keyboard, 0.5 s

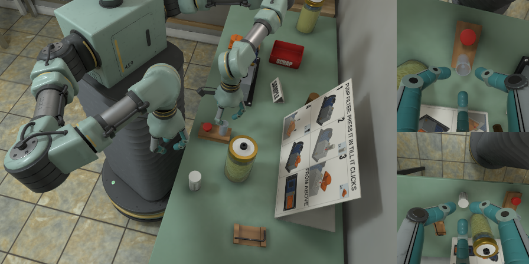R -69 693 435, 0 100 0, 64 0 77, 26, tips 0 -21 147, 18 10 147, -18 10 147. L 109 812 630, 0 100 0, -45 0 89, 44, tips 0 30 147, 26 -15 147, -26 -15 146. Base. Camera 943, 2 82 57, 100 -2 0

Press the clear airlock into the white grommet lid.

R> x1 L> f54 w1
